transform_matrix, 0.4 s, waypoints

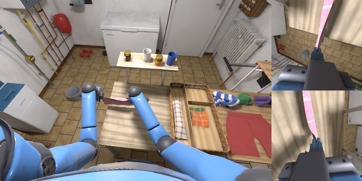R 559 76 160, 34 11 -93, 94 1 35, 2. L 556 317 161, 35 0 -94, -94 0 -35, 2. Base. Head 6 54. Camera 103 7 918, 58 6 -81, 10 -99 0
right matrix: -0.041 0.938 0.343 0.559 0.994 0.005 0.105 0.076 0.097 0.346 -0.933 0.160; gripper: 0.002
left matrix: 0.004 -0.937 0.348 0.556 -1.000 -0.004 0.001 0.317 0.000 -0.348 -0.937 0.161; gripper: 0.002
base: 0.000 0.000 0.000
head: 0.100 0.946

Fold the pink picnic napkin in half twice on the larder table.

right matrix: -0.041 0.938 0.344 0.577 0.994 0.005 0.105 0.076 0.097 0.346 -0.933 0.175; gripper: 0.003
left matrix: 0.004 -0.940 0.342 0.576 -1.000 -0.004 0.001 0.317 0.001 -0.342 -0.940 0.176; gripper: 0.003
